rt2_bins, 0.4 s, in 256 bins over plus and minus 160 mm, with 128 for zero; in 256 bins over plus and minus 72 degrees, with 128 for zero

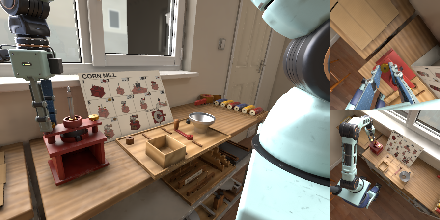R 584 123 168, -1 0 -100, 72 -69 0, 28. Base. Camera 101 312 358, 49 -81 -32, -84 -53 5

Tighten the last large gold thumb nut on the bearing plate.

0 128 128 128 127 128 47 255 128 128 128
